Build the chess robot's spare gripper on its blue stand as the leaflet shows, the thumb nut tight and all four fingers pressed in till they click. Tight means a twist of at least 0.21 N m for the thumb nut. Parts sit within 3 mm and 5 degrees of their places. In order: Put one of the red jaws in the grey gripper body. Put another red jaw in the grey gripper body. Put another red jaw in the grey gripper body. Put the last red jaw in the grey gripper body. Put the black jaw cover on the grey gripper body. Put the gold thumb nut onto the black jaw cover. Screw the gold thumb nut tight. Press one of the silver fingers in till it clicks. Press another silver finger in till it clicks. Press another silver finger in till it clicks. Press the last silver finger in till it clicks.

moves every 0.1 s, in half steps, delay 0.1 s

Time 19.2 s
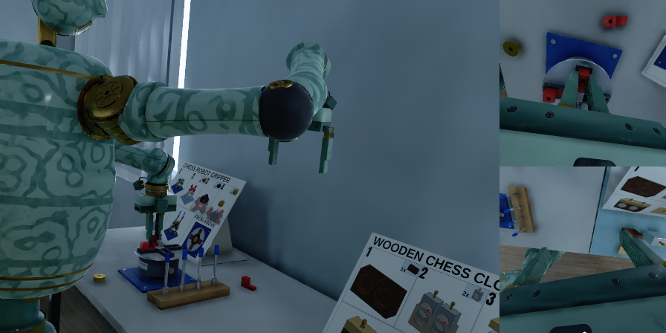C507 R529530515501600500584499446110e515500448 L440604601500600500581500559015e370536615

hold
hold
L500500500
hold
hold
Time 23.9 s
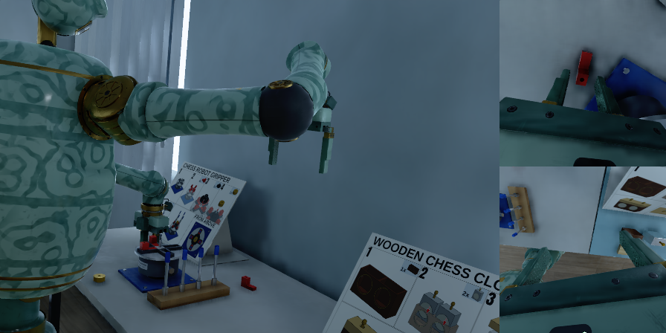C507 R529530515501600500584499446110e515500448 L434623623500600500578500437040e366548610

hold
L500500500500500500460
hold
hold
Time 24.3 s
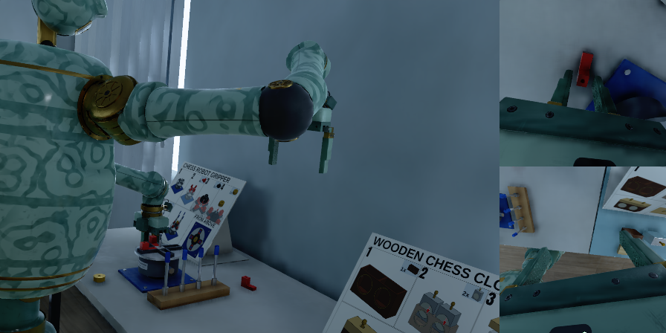C507 R529530515501600500584499446110e515500448 L434624623500600500578500437015e366548610

hold
L501494498
L501470498500494500500
L498440499500486500500
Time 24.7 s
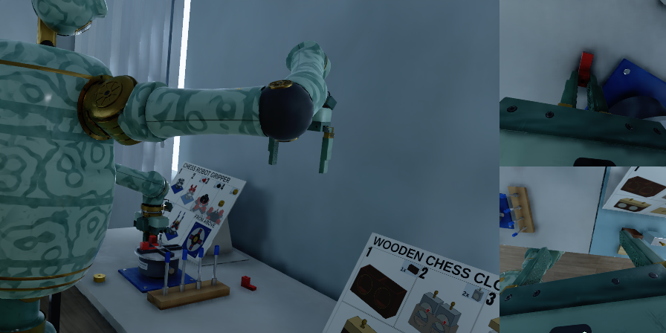C507 R529531515501600500584499446110e515500448 L435621623500600500579500438015e365547611

L496416498500480500500
L497402496499476502500
L496392494499472502500
L494390489499470502500
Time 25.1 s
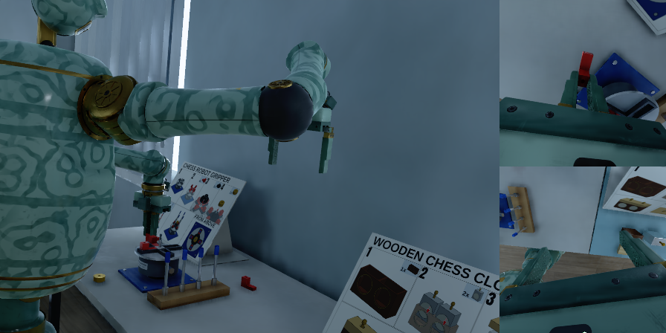C507 R529530515501600500584499446110e515500448 L434601622501600500588500453015e362538617

L492388485499470502500
L491388482499472502500
L490388475497472501500
L488390470497470501500
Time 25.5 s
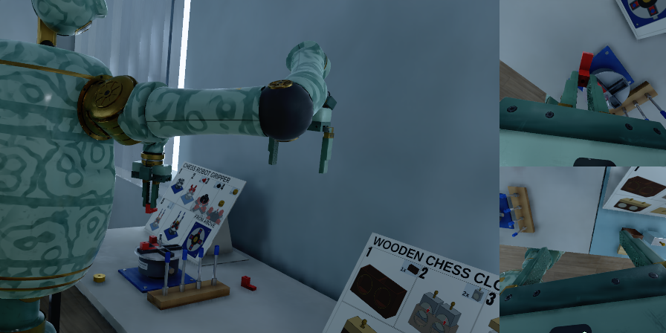C507 R529530515501600500584499446110e515500448 L432578618501600501596500473015e359524622

L487394463499470502500
L488396455499472502500
L490402442497472501500
L497414430497470501500
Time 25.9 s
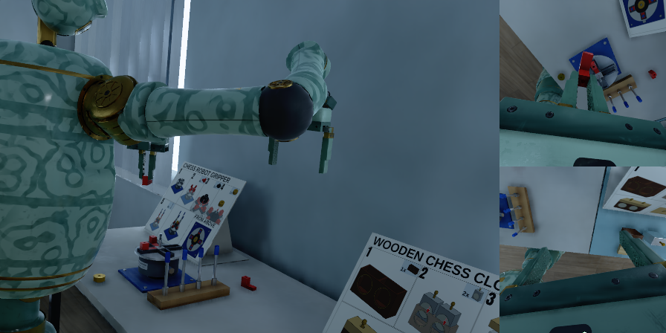C507 R529530515501600500584499446110e515500448 L429557608501600501600499493015e359507624

L513442416499470502500
L530476408499472502500
L548518417498472499500
L561552436498472499500
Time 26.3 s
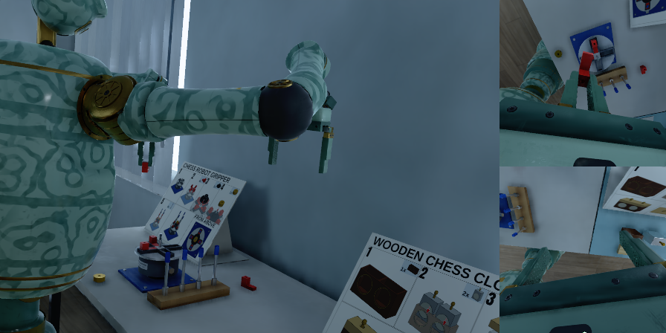C507 R529530515501600500584499446110e515500448 L435551591500600501599500515015e369497620

L563576455498470499500
L559588468499470497500
L552596478501472498500
L544600486501472498500
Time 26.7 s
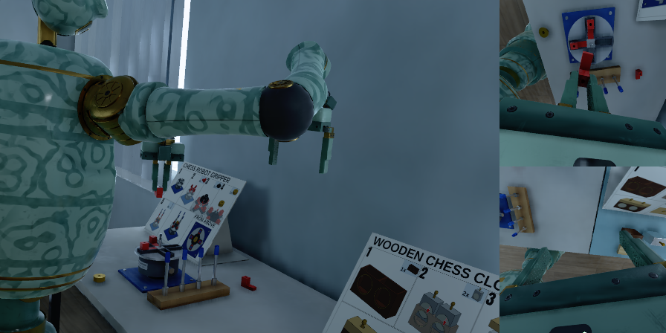C507 R529530515501600500584499446110e515500448 L448569583499600500593501536015e383507615

L537604493501472498500
L527604495501472498500
L517588497501476498500
L509570500501482498500
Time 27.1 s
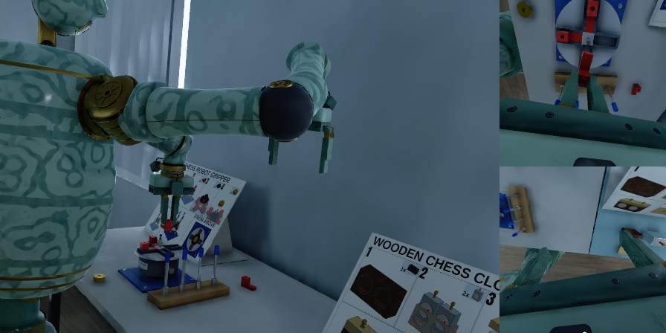C507 R529530515501600500584499446110e515500448 L454590582499600500585501553015e389520609

L503552499499488497500
L500540500499492497500
L499522502
L498508499500498500500
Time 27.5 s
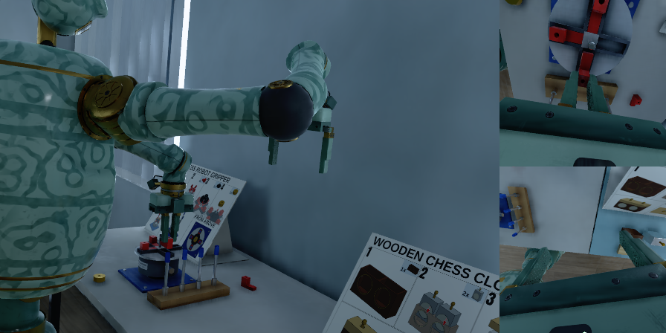C507 R529530515501600500584499446110e515500448 L454599582500600500581500559015e389526608

hold
hold
L499500502
L499504502
L498508504
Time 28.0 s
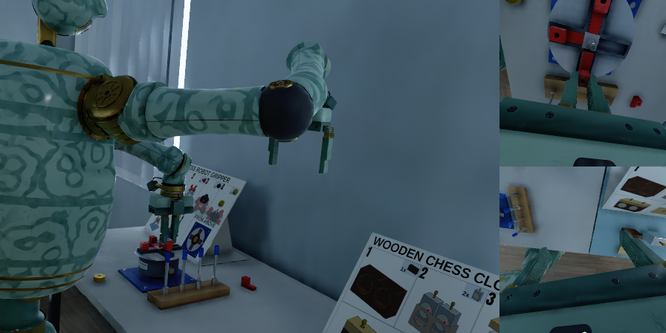C507 R529530515501600500584499446110e515500448 L454599582500600500581500559015e389526608

L499510502
L500510500
L499508497
L498508499
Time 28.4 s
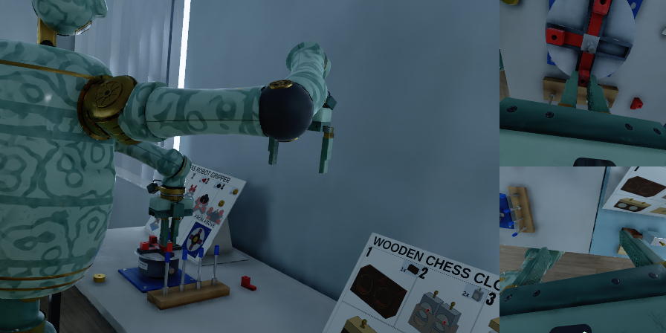C507 R529530515501600500584499446110e515500448 L454601583500600500581500559015e389528608

L498508499
L500508500
L500508500
L498508499
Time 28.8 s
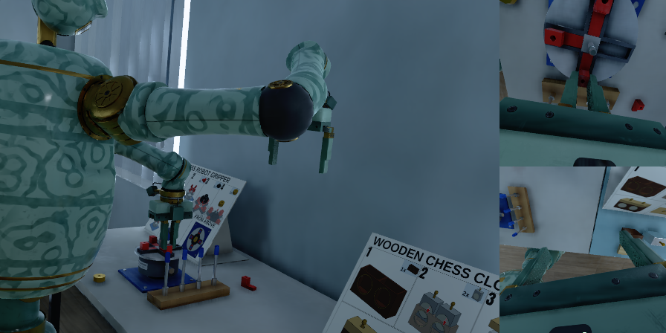C507 R529530515501600500584499446110e515500448 L454603582500600500581500559015e389529607

hold
L498504499
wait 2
L500500500
hold
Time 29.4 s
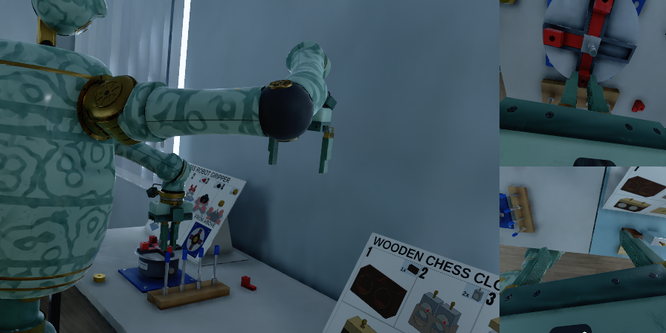C507 R529530515501600500584499446110e515500448 L454604582500600500581500559015e389529607

hold
hold
R494494522500492500460 L498500499500500500513
R489494548500484500460 L497496501
R481510573500476500460 L495478506500494500500
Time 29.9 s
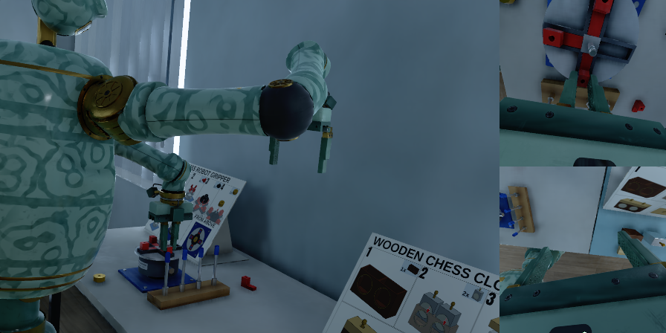C507 R529530518501600500586500450074e516496452 L454604582500600500581500559028e389529607

R476532588500470500470e518470566 L490460517500486500500
R475546595501466498500e518478575 L475458539500476500500
R475556595503466499500 L458466562500468500524
R476560593502466501500 L445476574500464500500
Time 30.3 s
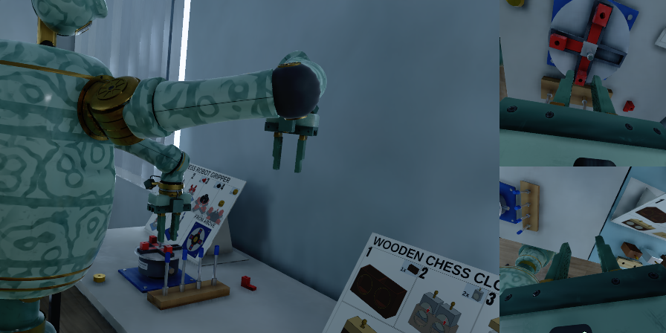C507 R524537537501600499595499470040e520491467 L451596588500600500572500569043e383523613

R476566588502466501500 L439486578499464502500
R479570583503466499500 L436494576499464502500
R480574581503466499500 L434498575500462500500
R480576579503466499500 L433502572500462500500
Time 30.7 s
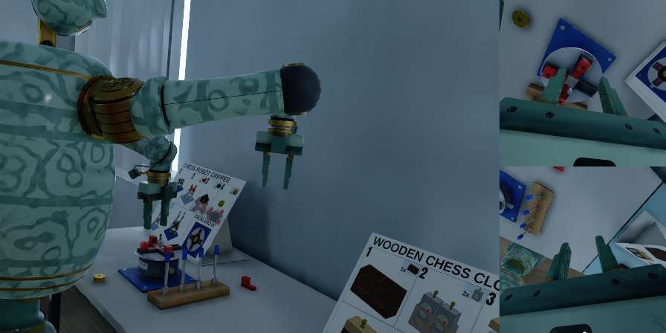C507 R519552556500600499600500494040e522493486 L438594605500600500551500586052e367520621

R479580577503466499500 L431506571499462502500
R481584573503466499500 L429508571499462502500
R483586569503466499500 L428510568502462501500
R485588566503466499500 L427512565502464501500
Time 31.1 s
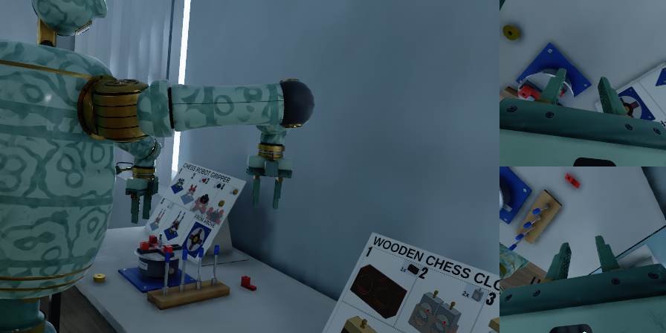C507 R515569572500600499598500519040e520501503 L423595620500600499525500597052e352519624

R484592561502466501500 L426514563500464500500
R486596558502466501500 L425516562500462500500
R487598551503466499500e469560561 L423516561499462502500
R489602543501466498500 L422518558499464502500
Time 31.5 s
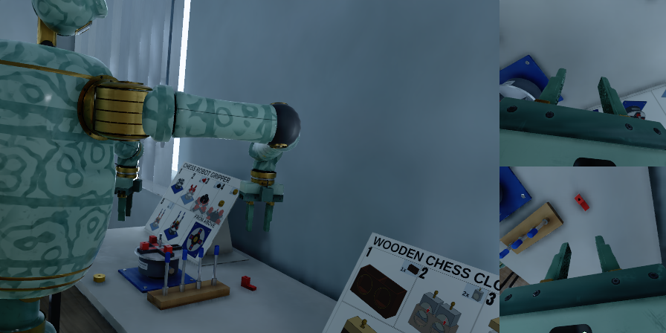C507 R512589585499600499591501542040e515514517 L408598634500600500497500600052e338520624

R492602536501466498500 L423520556502464501500
R494594526503470499500 L422522554502462501500
R497582516504474497500 L420524553500462500500
R498562508504482497500 L420528548500464500500
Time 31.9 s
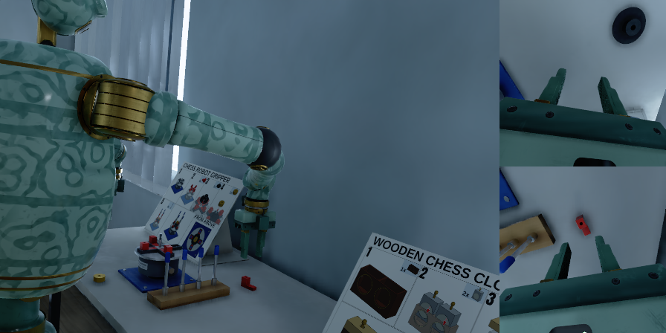C507 R510610592499600499579501562040e507528526 L391603646500600500470500595052e327521623

R499544502501488498500 L419532546502464501500e463504489
R500522500 L424538539502464501500e471506491
R503508499 L431544534500466500500
L452544522500474500500
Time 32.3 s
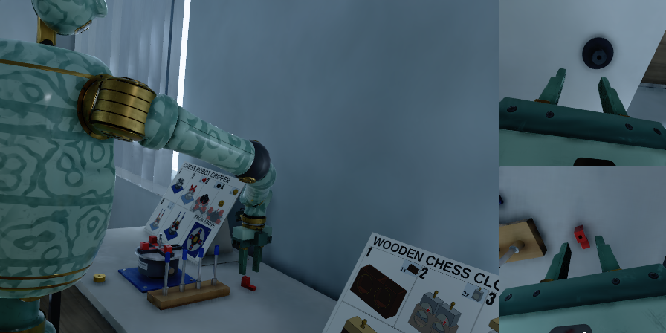C507 R510618593500600499574500567040e504532527 L375611655500600500445500584052e321523620

L477536511502484501500
L492520503502492501500
L498506499
hold
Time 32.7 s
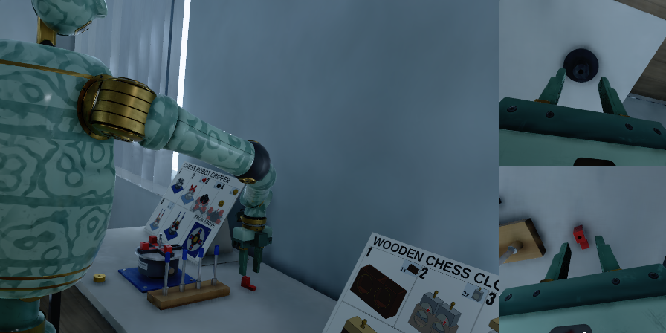C507 R510618593500600500574500567040e504532527 L370617658500600500437500577052e321526620

hold
R492510503500492500500
R487522505500484500500
R487532505500486500500
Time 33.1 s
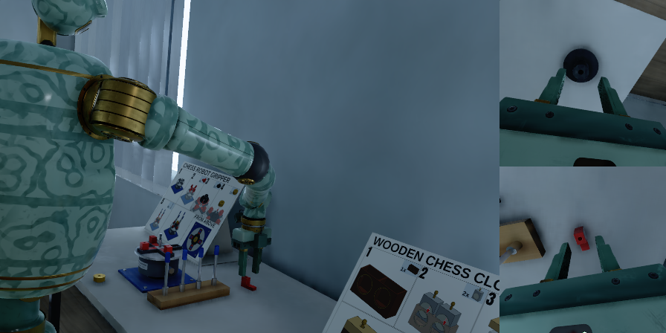C507 R509620593500600500570500571040e503533528 L370617658500600500437500577052e321526620

R494532504
R497522501502498501500
hold
hold
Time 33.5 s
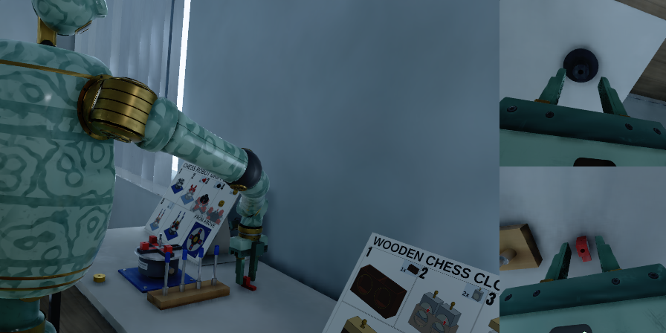C507 R508625594500600500568500573040e500537529 L370617658500600500437500577052e321526620

R501498498500500500460
hold
hold
hold
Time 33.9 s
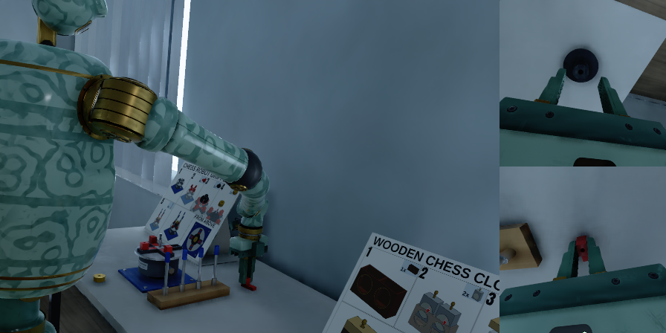C507 R508625593500600500568500573015e500537529 L370617658500600500437500577052e321526620

R498496499
R497486501500508500500
R496472500500516500500
R491464500500526500500e517468497
R484460501500532500500
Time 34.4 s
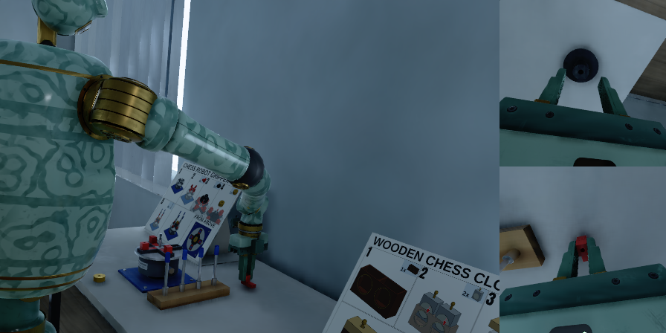C507 R508621594500600500574500568015e503533528 L370617658500600500437500577052e321526620

R475460501500536500500
R471462502500536500500
R468466503500536500500
R465468504499536502500
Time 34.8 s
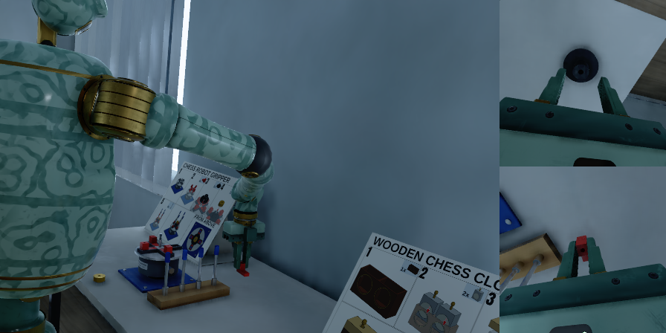C507 R502613594501600501589499546015e505527528 L370617658500600500437500577052e321526620

R463470503499538502500
R463472503500536500500
R461476504500536500500
R458476505500536500500
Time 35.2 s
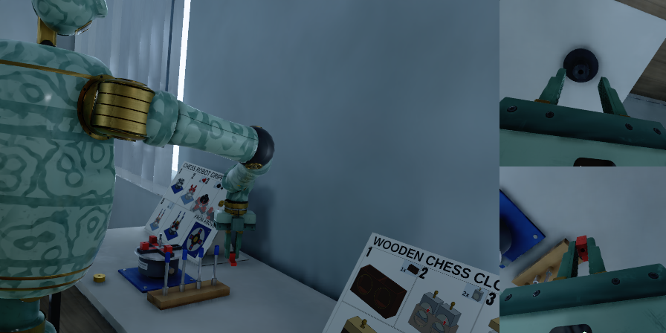C507 R495607595500600500598500521015e506522529 L370617658500600500437500577052e321526620

R458476505500536500500
R458478505500536500500
R458480505499538502500
R456482504499538502500e487476518
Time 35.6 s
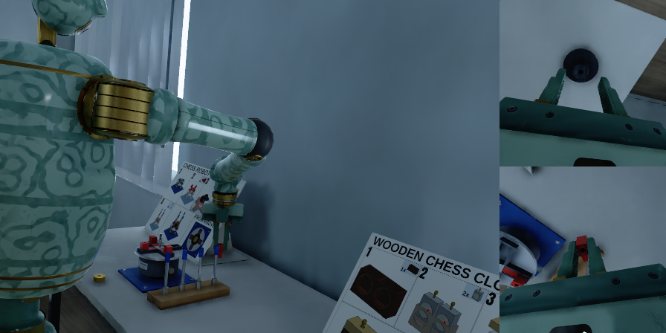C507 R486603596500600500600500493015e504518532 L370617658500600500437500577052e321526620

R456482504500536500500
R456482504500536500500
R456486504500536500500
R455486506500536500500
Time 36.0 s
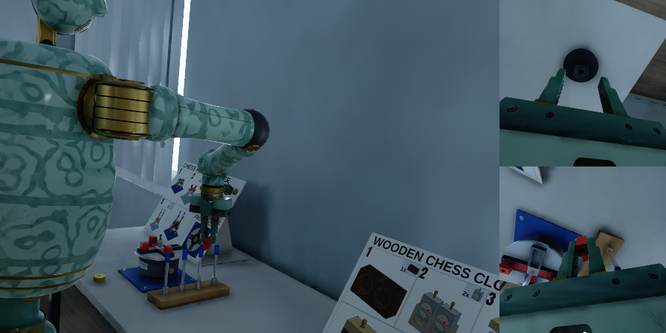C507 R477599597500600500594500467015e501513536 L370617658500600500437500577052e321526620

R454488505500536500500
R454490505500536500500
R454492505500536500500
R455494506500536500500
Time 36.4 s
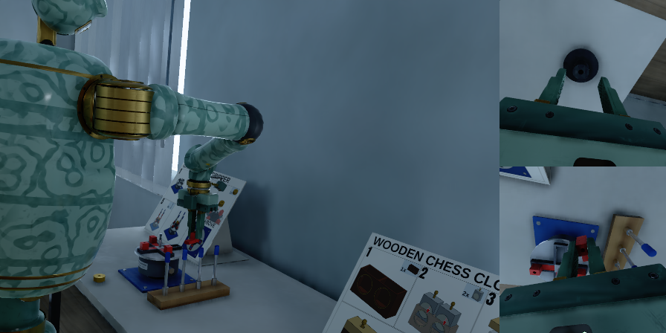C507 R467597598500600500582500443015e497510541 L370617658500600500437500577052e321526620

R456500504502536501500
R459506503502534501500
R471512502500526500500
R486516502500516500500
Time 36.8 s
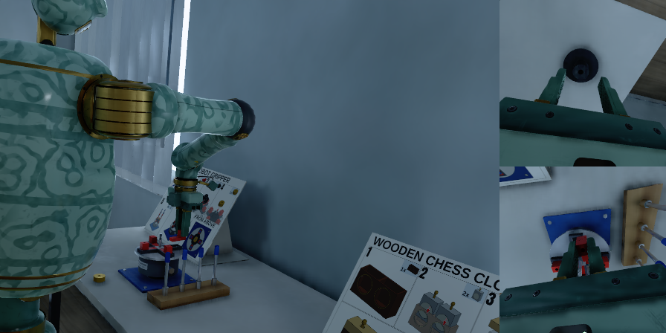C507 R458598599500600500565500424015e492510544 L370617658500600500437500577052e321526620

R494512499500508500500
hold
R500500500
hold
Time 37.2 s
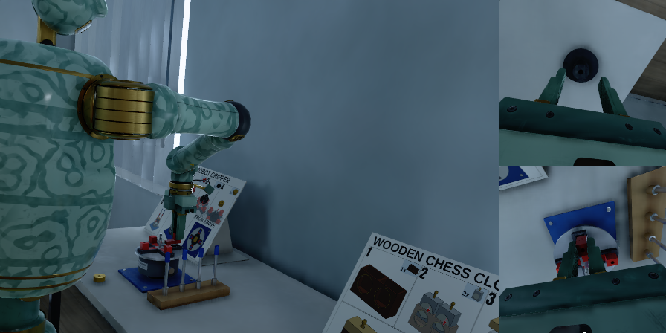C507 R457600599500600500561500420015e491511545 L370617658500600500437500577052e321526620

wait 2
R496502498
R494504499
R493506501502502501500
R495508502
